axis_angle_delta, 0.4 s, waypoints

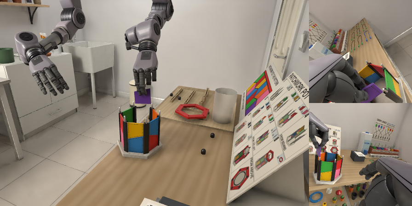R 349 12 182, -16 43 -89, 63 73 24, 96, tips 15 -12 123, 26 105 124, 5 106 125, -16 106 122, -40 102 103. L 270 298 188, 2 8 -100, -97 -23 -4, 0, tips 15 -40 125, 21 -54 126, 5 -54 125, -12 -43 56, -28 -40 51. Base. Camera 870 589 426, -85 -35 -39, -39 92 2

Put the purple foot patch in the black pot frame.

right position: 0.0 0.0 0.0; thumb: 0.0 0.0 0.0; index: 0.0 0.0 0.0; middle: 0.0 0.0 0.0; ring: 0.0 0.0 0.0
left position: 0.0 0.0 -0.8; thumb: 0.3 -1.9 -0.7; index: -0.1 1.2 -0.5; middle: 0.0 0.7 -0.4; ring: 0.0 0.0 0.0; little: 0.0 0.0 0.0
base: 0.0 0.0 0.0
